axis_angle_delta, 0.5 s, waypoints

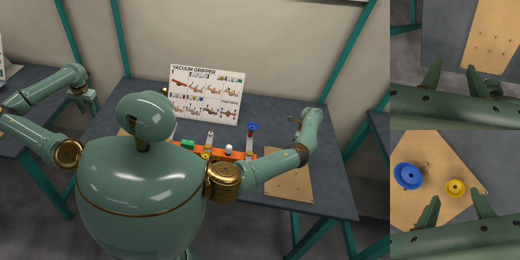R 521 -590 85, -1 1 -100, 87 -50 -1, 56. L 391 402 242, 0 0 -100, -1 -100 0, 45. Base. Camera -354 -215 1019, 68 11 -72, 19 -98 3

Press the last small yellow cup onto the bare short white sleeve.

right position: 0.0 0.0 -2.6; rotation: -0.46 -0.89 -0.03 0.7
left position: 0.0 0.0 0.0; rotation: -0.75 0.66 -0.02 0.5
base: 0.0 0.0 0.0
